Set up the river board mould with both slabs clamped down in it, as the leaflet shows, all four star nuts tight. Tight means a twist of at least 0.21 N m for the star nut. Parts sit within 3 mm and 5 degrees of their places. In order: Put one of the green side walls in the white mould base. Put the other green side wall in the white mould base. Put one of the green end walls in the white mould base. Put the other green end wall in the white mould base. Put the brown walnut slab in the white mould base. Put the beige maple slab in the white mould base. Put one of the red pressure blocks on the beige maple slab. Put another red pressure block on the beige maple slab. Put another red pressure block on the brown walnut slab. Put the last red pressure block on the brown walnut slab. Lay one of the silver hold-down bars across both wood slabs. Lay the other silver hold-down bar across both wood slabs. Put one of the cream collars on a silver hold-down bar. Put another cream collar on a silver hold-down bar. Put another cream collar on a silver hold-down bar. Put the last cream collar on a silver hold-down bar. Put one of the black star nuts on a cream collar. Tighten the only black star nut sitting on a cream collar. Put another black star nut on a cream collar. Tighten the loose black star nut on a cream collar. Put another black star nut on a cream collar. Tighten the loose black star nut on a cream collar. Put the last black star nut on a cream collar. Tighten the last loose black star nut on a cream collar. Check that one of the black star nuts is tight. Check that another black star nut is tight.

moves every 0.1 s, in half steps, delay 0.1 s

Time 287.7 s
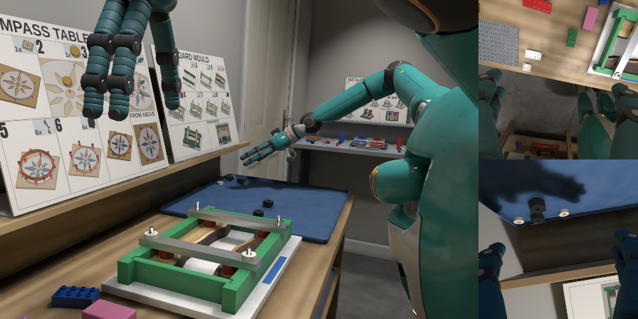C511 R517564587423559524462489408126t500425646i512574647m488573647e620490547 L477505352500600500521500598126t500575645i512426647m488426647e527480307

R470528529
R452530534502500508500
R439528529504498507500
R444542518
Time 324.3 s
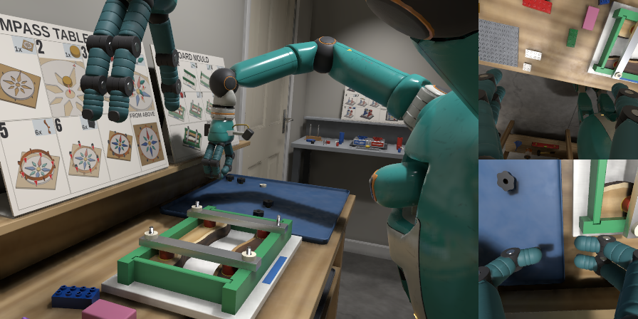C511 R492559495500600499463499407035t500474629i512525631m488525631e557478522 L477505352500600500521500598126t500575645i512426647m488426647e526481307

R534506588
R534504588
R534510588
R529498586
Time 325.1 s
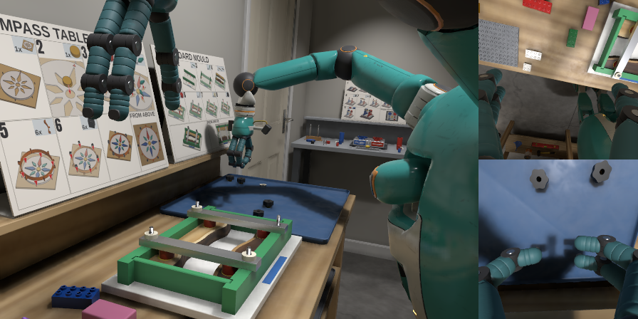C511 R506559534500600499463499407035t500474629i512525631m488525631e578482538 L477505352500600500521500598126t500575645i512426647m488426647e527480307

R533502586
R533502586
R530502586e521506510
R529502586
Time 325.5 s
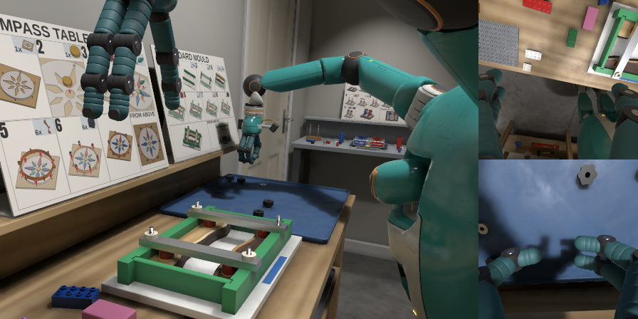C511 R514560553500600499463499407035t500474629i512525631m488525631e585485542 L477505352500600500521500598126t500575645i512426647m488426647e527480307

R528500585
R532506585
R532510585
R529526579
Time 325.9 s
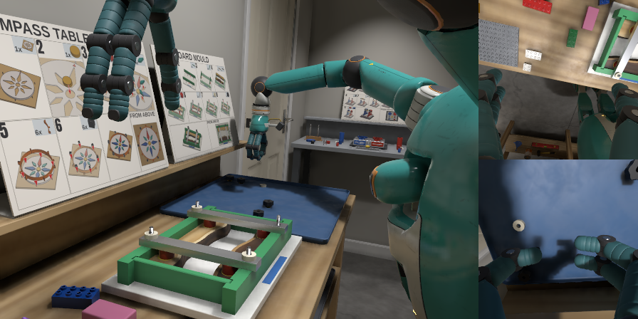C511 R521561572500600499463499407035t500474629i512525631m488525631e588488543 L477505352500600500521500598126t500575645i512426647m488426647e527480307

R526542572e486524503
R520562562
R516572548
R510560529
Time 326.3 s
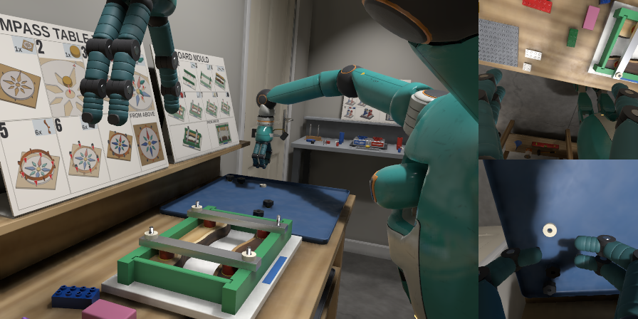C511 R526572587500600499463499407035t500474629i512525631m488525631e584494544 L476506352500600500521500598126t500575645i512426647m488426647e526482307

R507558510
R501540502
R499524498
R499512498
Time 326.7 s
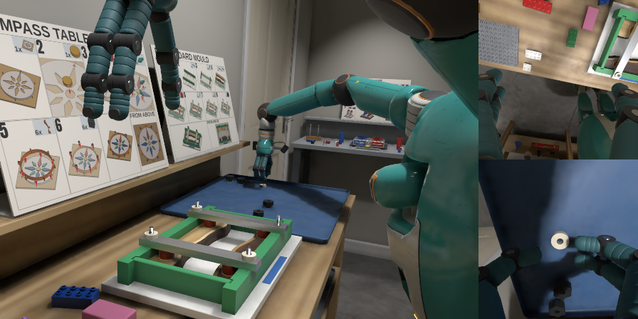C511 R527582590500600499463499407035t500474629i512525631m488525631e582501545 L477505352500600500521500598126t500575645i512426647m488426647e526481307

hold
hold
hold
R500504500
R500508500
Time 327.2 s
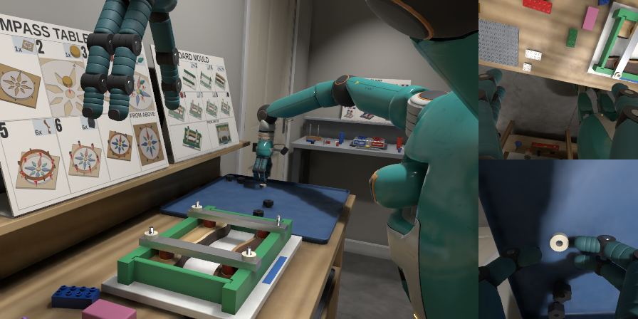C511 R527584590500600500463500407035t500474629i512525631m488525631e582501545 L477505352500600500521500598126t500575645i512426647m488426647e526481307

R499512498
R499514498
R499516498501498502500
R500516500
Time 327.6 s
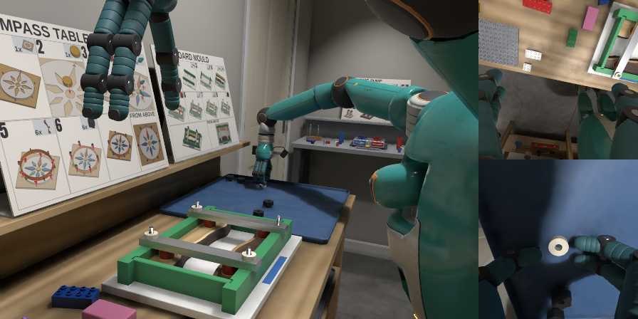C511 R527586589500600500463500407035t500474629i512525631m488525631e581502545 L477505352500600500521500598126t500575645i512426647m488426647e526481307

R500512500
R497508499
hold
R500502500
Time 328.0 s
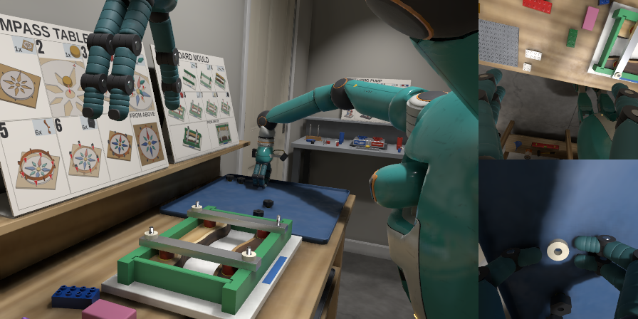C511 R527589589499600500464500407035t500474629i512525631m488525631e581504545 L477505352500600500521500598126t500575645i512426647m488426647e526481307

hold
hold
hold
R500502500
hold
R500504500
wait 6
Rt500506500i500496500m500495500
hold
R501502502i500495500
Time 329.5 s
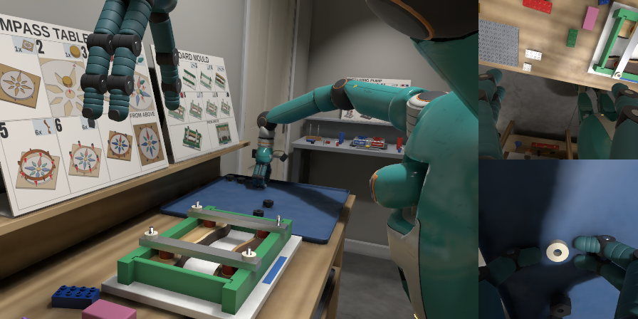C511 R527589589499600500464500407033t500474629i512524630m488524630e581504545 L477505351500600500521500598126t500575645i512426647m488426647e526481307

Rt500503500i500496500m500495500
Ri500496500m500495500
Rt500497500i500496500
Ri500496500m500495500
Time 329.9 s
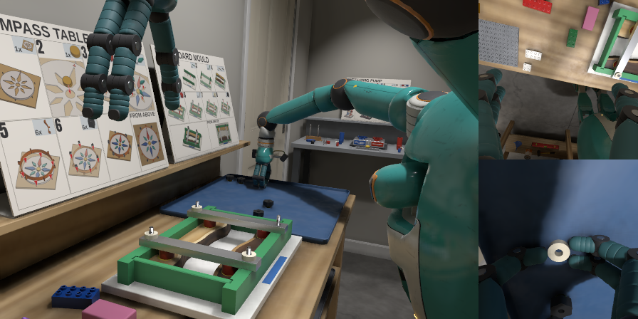C511 R527589589499600500464500407022t500480629i512519630m488518630e581504545 L477505352500600500521500598126t500575645i512426647m488426647e526481307

Ri500496501m500496501
R500502500i500496501m500496501
Ri500496501m500495501
Ri500495500m500495500
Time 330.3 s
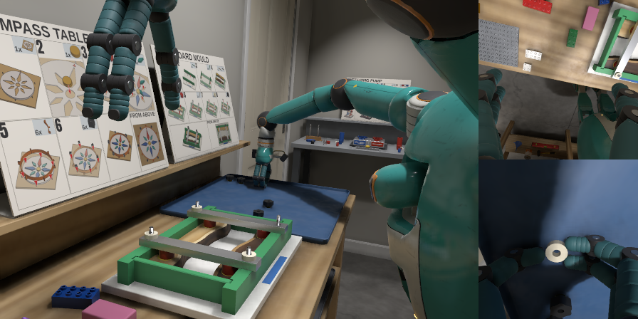C511 R527589589499600500464500407020t500477629i512514630m488513631e581504545 L477505351500600500521500598126t500575645i512426647m488426647e526481307

R501498502i500495500m500495500
R501494502i500495500m500499500
R500490500t500505499i500500499m500499499
R500486500t500508498i500499498m500499498
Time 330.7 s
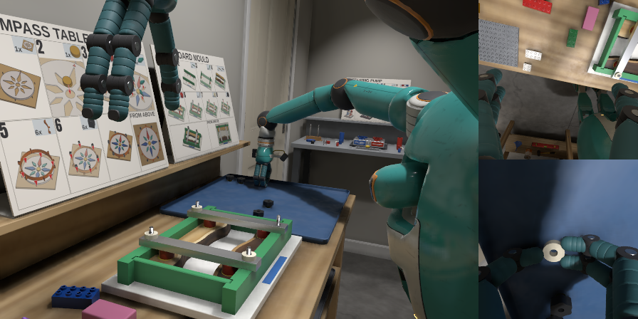C511 R527589589499600500464500407018t500475630i512511631m488509631e581504545 L477505352500600500521500598126t500575645i512426647m488426647e526481307

R500482500
R500482500i500496498m500496498
R500486500t500504500
hold
